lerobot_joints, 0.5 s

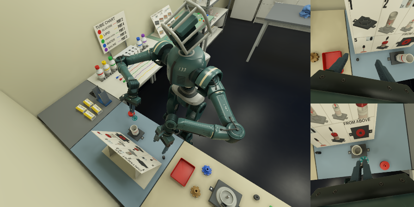R joints 84 32 -83 111 -111 86 60, 470 -65 227, 33 10 -94, 32 -95 1, 7. L joints 73 62 -71 118 -115 80 49, 486 259 222, 43 -3 -90, -10 -100 -1, 80. Torso joints 493. Base. Camera 664 555 1060, -33 -53 -78, -78 62 -8
{"right_j1.pos": 84.3, "right_j2.pos": 31.7, "right_j3.pos": -82.6, "right_j4.pos": 110.9, "right_j5.pos": -110.9, "right_j6.pos": 86.1, "right_j7.pos": 59.6, "right_grip.pos": 6, "left_j1.pos": 72.7, "left_j2.pos": 62.3, "left_j3.pos": -71.1, "left_j4.pos": 118.0, "left_j5.pos": -114.9, "left_j6.pos": 80.2, "left_j7.pos": 48.9, "left_grip.pos": 73, "t1.pos": 492.6, "forward.pos": 0.0, "left.pos": 0.0, "turn_left.pos": 0.0}

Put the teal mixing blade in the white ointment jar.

{"right_j1.pos": 84.4, "right_j2.pos": 27.5, "right_j3.pos": -82.7, "right_j4.pos": 108.7, "right_j5.pos": -111.2, "right_j6.pos": 85.7, "right_j7.pos": 58.1, "right_grip.pos": 0, "left_j1.pos": 72.6, "left_j2.pos": 62.4, "left_j3.pos": -71.1, "left_j4.pos": 118.0, "left_j5.pos": -114.9, "left_j6.pos": 80.1, "left_j7.pos": 48.9, "left_grip.pos": 73, "t1.pos": 492.6, "forward.pos": 0.2, "left.pos": 0.0, "turn_left.pos": 0.0}
